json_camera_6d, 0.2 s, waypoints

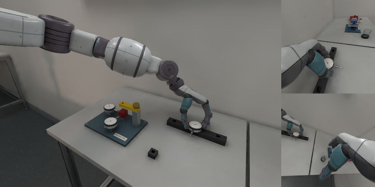R 247 57 202, 0 89 45, 81 -27 53, 119, tips 21 -13 152, 30 130 154, 6 130 155. L 226 128 626, 1 100 5, -100 1 -4, 50, tips 21 -22 153, 30 -93 155, 6 -93 155. Camera 439, 0 -89 -45
{"right": {"position": [0.247, 0.057, 0.202], "rotation": [-0.592, -0.364, 0.719, 0.806, -0.266, 0.529], "gripper": 0.119, "thumb": [0.021, -0.013, 0.152], "index": [0.030, 0.130, 0.154], "middle": [0.006, 0.130, 0.155]}, "left": {"position": [0.226, 0.128, 0.626], "rotation": [0.039, 0.049, -0.998, -0.999, 0.012, -0.038], "gripper": 0.050, "thumb": [0.021, -0.022, 0.153], "index": [0.030, -0.093, 0.155], "middle": [0.006, -0.093, 0.155]}}

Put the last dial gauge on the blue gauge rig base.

{"right": {"position": [0.247, 0.057, 0.203], "rotation": [-0.592, -0.364, 0.719, 0.806, -0.265, 0.529], "gripper": 0.119, "thumb": [0.021, -0.013, 0.152], "index": [0.030, 0.130, 0.154], "middle": [0.006, 0.130, 0.155]}, "left": {"position": [0.226, 0.114, 0.619], "rotation": [0.035, 0.048, -0.998, -0.999, 0.014, -0.034], "gripper": 0.033, "thumb": [0.023, -0.051, 0.146], "index": [0.029, -0.073, 0.150], "middle": [0.007, -0.084, 0.152]}}
